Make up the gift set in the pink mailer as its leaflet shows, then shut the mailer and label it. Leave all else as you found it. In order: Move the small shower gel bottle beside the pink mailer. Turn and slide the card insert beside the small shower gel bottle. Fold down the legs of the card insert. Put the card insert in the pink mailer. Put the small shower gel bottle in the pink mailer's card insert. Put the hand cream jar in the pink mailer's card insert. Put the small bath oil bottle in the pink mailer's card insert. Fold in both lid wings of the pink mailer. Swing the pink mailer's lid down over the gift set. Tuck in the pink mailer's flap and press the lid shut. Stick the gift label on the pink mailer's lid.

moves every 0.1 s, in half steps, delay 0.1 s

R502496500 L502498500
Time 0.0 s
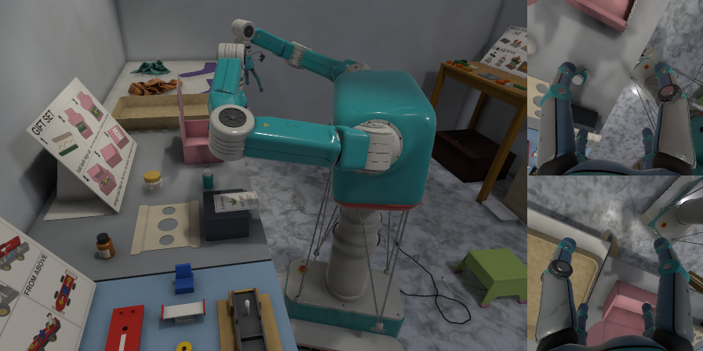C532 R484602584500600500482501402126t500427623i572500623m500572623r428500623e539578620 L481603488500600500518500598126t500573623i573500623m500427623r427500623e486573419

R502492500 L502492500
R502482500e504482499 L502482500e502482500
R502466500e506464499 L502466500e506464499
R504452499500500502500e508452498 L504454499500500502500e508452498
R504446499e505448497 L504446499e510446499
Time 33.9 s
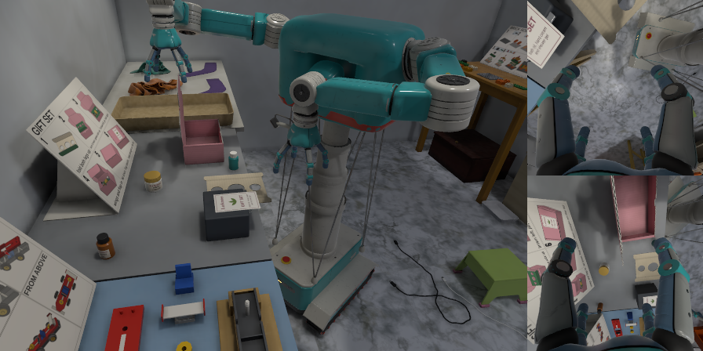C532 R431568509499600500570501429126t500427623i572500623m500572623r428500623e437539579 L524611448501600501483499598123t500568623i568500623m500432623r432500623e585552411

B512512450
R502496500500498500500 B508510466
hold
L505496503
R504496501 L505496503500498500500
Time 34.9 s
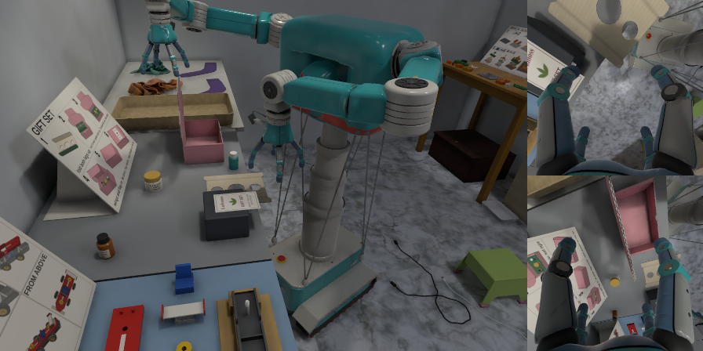C532 R427567522500600500562501422126t500427623i572500623m500572623r428500623e440539588 L512611451501600501493499600123t500568623i568500623m500432623r432500623e571552408

Lt500501500i507500498m500499500r494500498
Lt500502500i513500495m500497500r487500495
Lt500504500i520500491m500496500r479500490
Li520500489m500497500r479500488
R502496500 Li515500490r484500490
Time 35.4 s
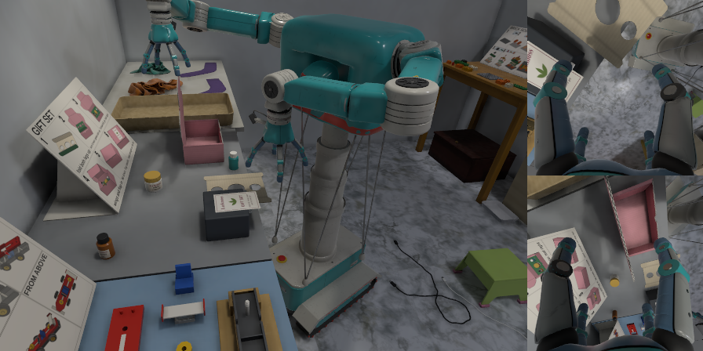C532 R427568522500600500562501422126t500427623i572500623m500572623r428500623e440539589 L512611451501600501493499600126t500572623i587500615m500428623r413500615e571552408

Li509500493
hold
L502498500
hold
L502498508504500501500
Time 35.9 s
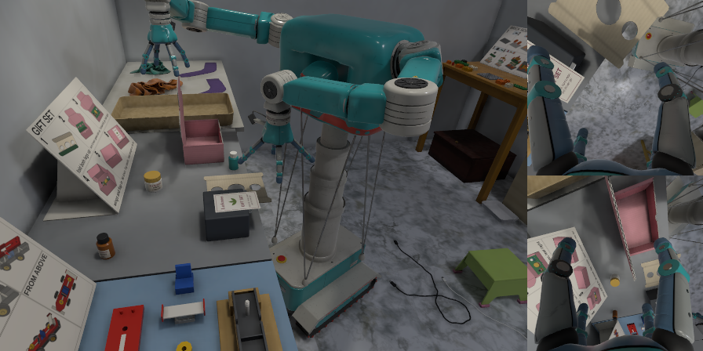C532 R427568522500600500562501422126t500427623i572500623m500572623r428500623e440539588 L512611451501600501493499600126t500572623i596500609m500427623r404500609e571552408

L504504522511502501500
L504514540521504501500
L503518561531504500500
L504518580540504502500
L506516596550502504500e505548505
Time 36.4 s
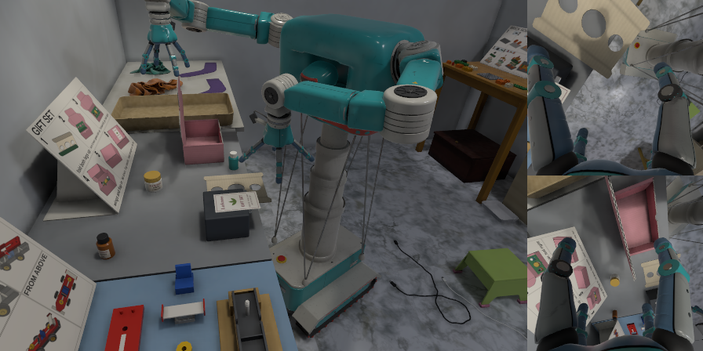C532 R427567521500600500562501422126t500427623i572500623m500572623r428500623e440539588 L513614461500598519496481598126t500572623i596500608m500427623r404500609e572559408

R501498504 L505508608559500505500e510556506
L503496617567496505500e513568509
L500480620574492506500e520580513
L494462615581484508500e524586521
L485444601585474509500e533590525
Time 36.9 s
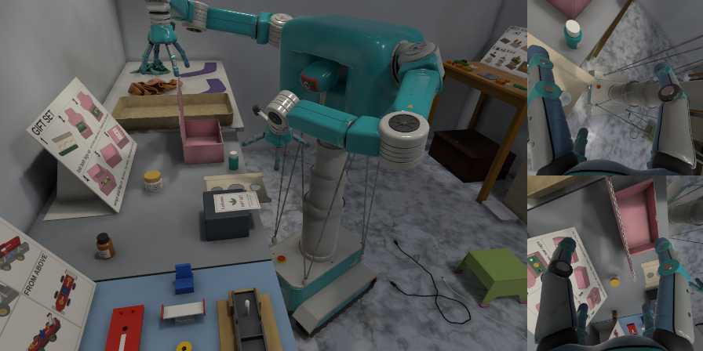C532 R427568522500600500562501422126t500427623i572500623m500572623r428500623e440539588 L513613492494570571496428570126t500572623i596500608m500428623r404500609e575578412

L473432581586466507500e540594529
L462424553585456503500e545596538
L452424521586446498500e553596546
L445434485583438493500e559592553
L444454459577434486500e563590562
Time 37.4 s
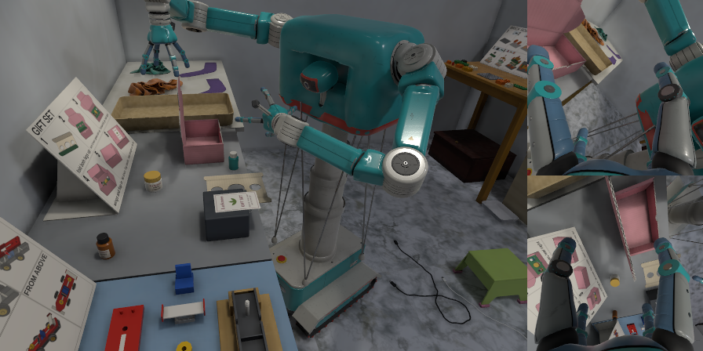C532 R427568522500600500562501422126t500427623i572500623m500572623r428500623e440539588 L502593507457500590486401493126t500572623i596500608m500428623r404500609e588602422

L456476449574436481500e565588574
L473494451568440476500
L485510450564442469500
L495526448561444464500
L504546445556448461500e565554601
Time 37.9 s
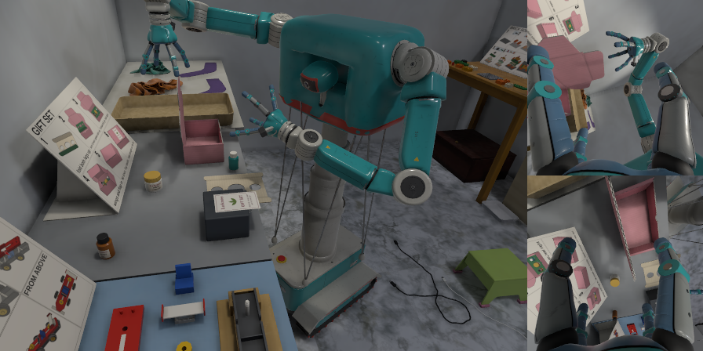C532 R427568522500600500562501422126t500427623i572500623m500572623r428500623e440539588 L492591490410472535491435425126t500572623i596500608m500428623r404500609e605622444

L516560448551454458500e564544603
L525572454548458455500e561532600
L532574465542464456500e552520592
L539574474539470457500e547512587
L544572485537474458500e544506582
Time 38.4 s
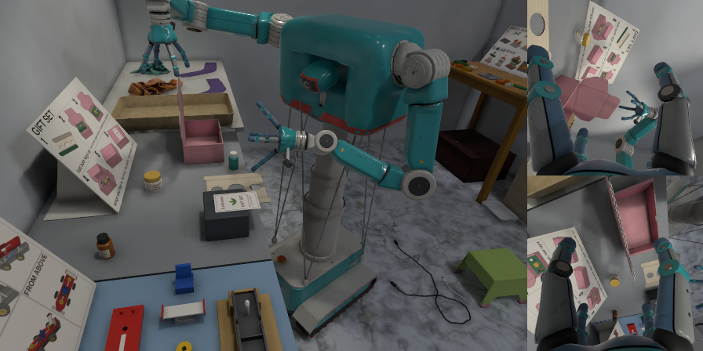C532 R427568522500600500562501422126t500427623i572500623m500572623r428500623e440539588 L497609478400502496503471404126t500572623i596500608m500428623r404500609e620630469

L546566492532478463500e535502574
L543556499527484468500e530498562
L540548502524488471500e524496554
L533536506519490477500e517494543
L526526506514492482500e512494532
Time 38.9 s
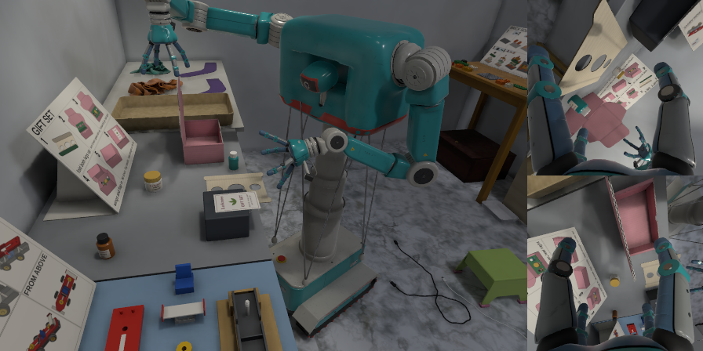C532 R427568522500600500562501422126t500427623i572500623m500572623r428500623e440539588 L508626477407535485514495401126t500572623i596500608m500428623r404500609e628629485

L517514504510496489500e507496521
L509506502505498495500
hold
hold
hold
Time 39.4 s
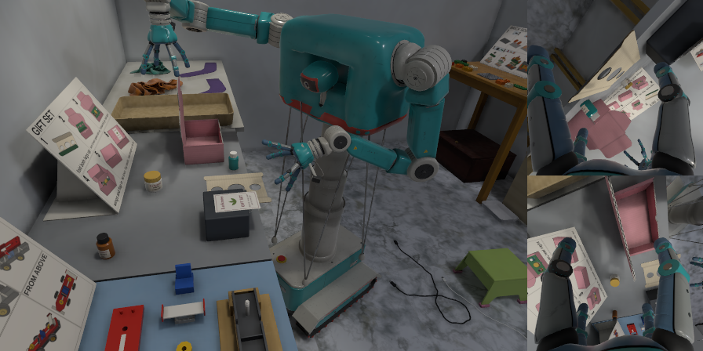C532 R427568522500600500562501422126t500427623i572500623m500572623r428500623e440539588 L511630478411542485517500401126t500572623i596500608m500428623r404500609e629629488

hold
hold
L500494500
hold
hold
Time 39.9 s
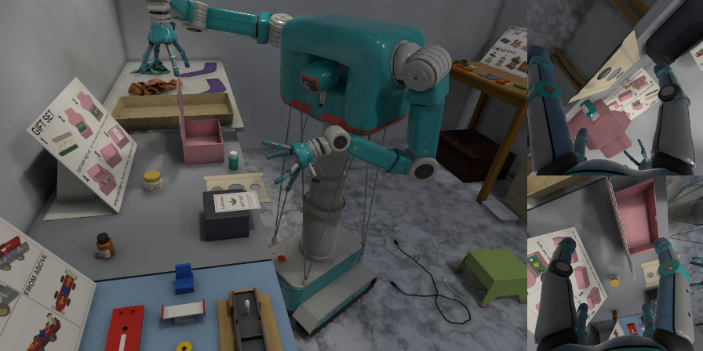C532 R427568522499600500562501422126t500427623i572500623m500572623r428500623e440539588 L511630478411542485517500401126t500572623i596500608m500428623r404500609e628629488

hold
R502496500
R503498497498498499500
R508500492495492497500
R515502488493486496500e500498500
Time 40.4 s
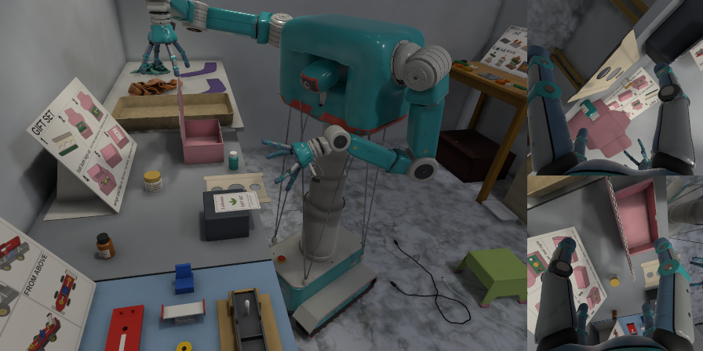C532 R427568521500600499563499423126t500427623i572500623m500572623r428500623e440540588 L511630478411542485517500401126t500572623i596500608m500428623r404500609e628629488

R522504482490480492500e500494502
R528506474485476489500e500496502
R536508470481470488500e499502504 Le501496498
R543508466478466487500e500504506
R550506462473462484500e500502508
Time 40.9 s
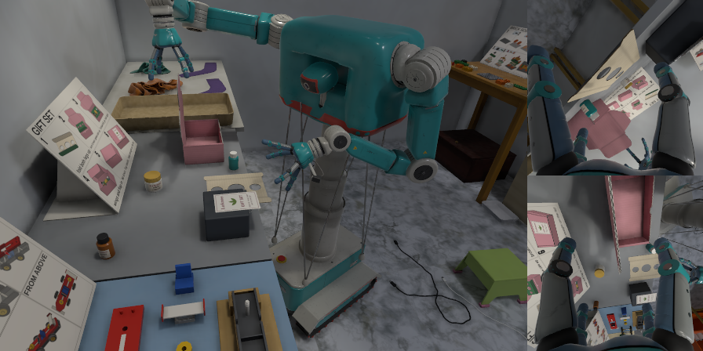C532 R435570514510599488578484440126t500427623i572500623m500572623r428500623e440539589 L511629478411542485517500401126t500572623i596500608m500428623r404500609e628628488

R559506458469460483500e500504508
R565502456464458482500e501502510
R571496455460460481500e501502510
R573490454455462478500e501502510
R573484456451464479500e501502510
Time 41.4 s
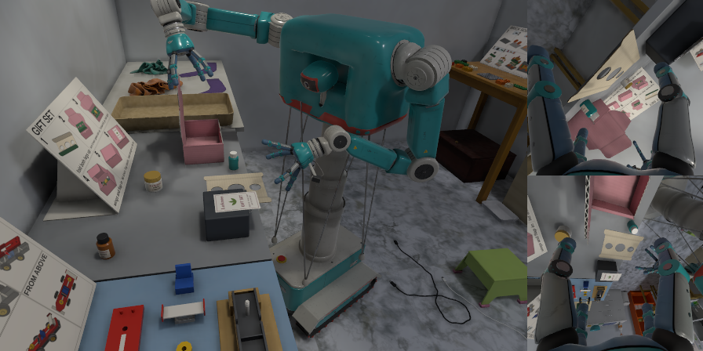C532 R455571501538585464588454486126t500427623i572500623m500572623r428500623e440540591 L511630478411542485517500401126t500572623i596500608m500428623r404500609e628629488

R573478456447468480500e501502510
R570474457445474479500e501500512
R562468459444482481500e501500512
R550464460444492483500e501502512
R536466462445502485500e502500514
